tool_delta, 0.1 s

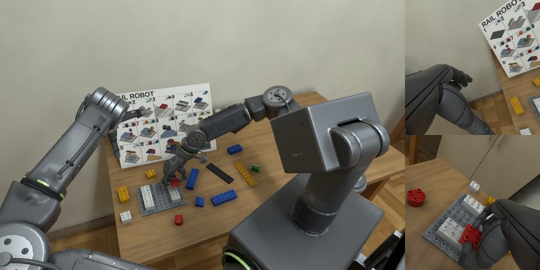R -70 734 590, 6 99 -11, -91 1 -41, 17, tips 14 19 91, 14 58 92, 5 38 53, -9 36 47, -18 35 43. L -236 474 509, 0 100 0, 65 0 -76, 81, tips 13 10 103, 18 -89 104, 3 -90 105, -11 -90 102, -24 -88 86. Base. Camera 789, 3 64 76, 100 -4 0

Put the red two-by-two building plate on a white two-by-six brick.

R499517512499500501485t500507497i502490496m500500500r500500500l500500500 L500500500500500500500 B500500500
